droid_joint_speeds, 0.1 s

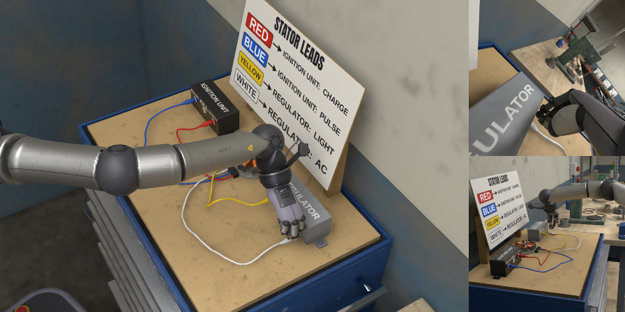R joints 124 68 38 58 -106 -84 101, 429 -621 41, 1 -1 -100, -39 -92 0, 0, tips 13 40 101, 21 42 104, 4 40 102, -9 36 47. Torso joints 812. Base. Camera -227 -1091 1067, 51 49 -71, 69 -72 0

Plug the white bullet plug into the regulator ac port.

[0.00, 0.00, 0.00, 0.00, 0.00, 0.00, 0.00, 1.00, -0.015, -0.094, 0.053, 0.013, 0.041, 0.025, 0.006, 0.038, 0.029, 0.000, -0.015, 0.040, 0.000, 0.000, 0.000, 0.00]
